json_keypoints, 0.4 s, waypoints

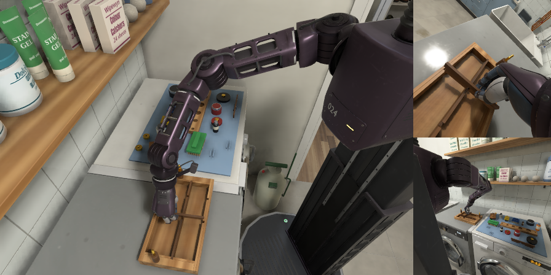R 521 -47 910, -13 -14 -98, 37 91 -18, 1, tips 13 32 104, 19 45 105, 5 45 105, -9 36 47, -18 35 43. Base. Camera 520 323 1603, -18 -67 -72, -96 27 -1
{"arm": {"points": [536.4, -30.3, 1027.8, 517.0, -56.5, 911.8, 524.7, -37.6, 908.1], "thumb": [12.5, 31.8, 103.9], "index": [19.2, 45.4, 105.4], "middle": [5.2, 44.8, 105.2], "ring": [-8.6, 35.7, 46.8], "little": [-18.1, 34.8, 42.8]}, "base": [0.0, 0.0, 0.000]}

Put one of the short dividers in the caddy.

{"arm": {"points": [536.8, -30.4, 1022.6, 517.5, -56.2, 906.6, 525.0, -38.0, 903.0], "thumb": [13.8, 50.8, 96.0], "index": [17.4, 35.9, 101.3], "middle": [4.4, 35.1, 100.1], "ring": [-8.9, 35.1, 47.5], "little": [-17.7, 34.7, 42.8]}, "base": [0.1, 0.0, 0.000]}
